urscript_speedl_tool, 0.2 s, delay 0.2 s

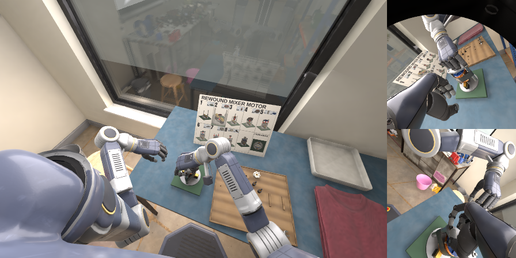R -32 629 260, 0 100 -1, -100 0 10, 0, tips 12 37 106, 24 55 108, 7 45 72, -10 41 64, -22 40 58. L -159 610 319, 20 98 3, -97 21 -13, 19, tips 15 -30 125, 21 -64 125, 4 -65 126, -12 -65 122, -28 -67 109. Base. Camera 764, 0 77 63, 100 0 0

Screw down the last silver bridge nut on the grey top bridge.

speedl(in_tool([0.000, 0.000, 0.000, 0.00, 0.00, 0.00]), a=5) # right
rq_move(255) # right
set_thumb([0.009, -0.001, 0.002]) # right
set_index([0.000, 0.000, 0.000]) # right
set_middle([0.000, 0.000, 0.000]) # right
set_ring([0.000, 0.000, 0.000]) # right
set_little([0.000, 0.000, 0.000]) # right
speedl(in_tool([0.000, 0.000, 0.000, 0.00, 0.00, 0.00]), a=5) # left
rq_move(204) # left
set_thumb([0.000, 0.000, 0.000]) # left
set_index([0.000, 0.000, 0.000]) # left
set_middle([0.000, 0.000, 0.000]) # left
set_ring([0.000, 0.000, 0.000]) # left
set_little([0.000, 0.000, 0.000]) # left
set_base([0.000, 0.000, 0.00])
